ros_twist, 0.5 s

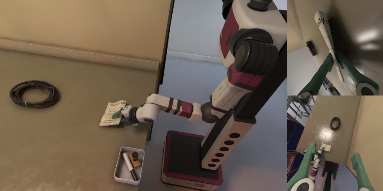R 513 59 638, 50 10 -86, 4 -99 -9, 100. L 517 214 29, 76 -22 -62, -59 17 -79, 2. Camera 347 746 812, 6 -66 -75, -99 -16 6

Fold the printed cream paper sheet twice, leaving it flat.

right_twist: {linear: {x: 0.000, y: 0.000, z: 0.000}, angular: {x: 0.00, y: 0.00, z: 0.00}}
right_gripper: {position: 0.100}
left_twist: {linear: {x: -0.009, y: 0.003, z: 0.018}, angular: {x: 0.14, y: 0.50, z: 0.00}}
left_gripper: {position: 0.044}
